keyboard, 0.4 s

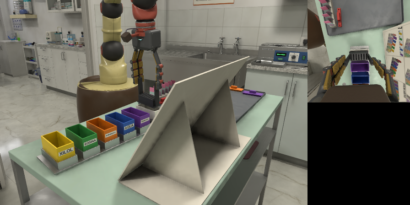R -19 194 791, 4 99 10, 72 4 -69, 89. Base. Camera 1226, 0 32 95, 100 0 0

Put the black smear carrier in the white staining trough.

> d1 f8 q1 x10
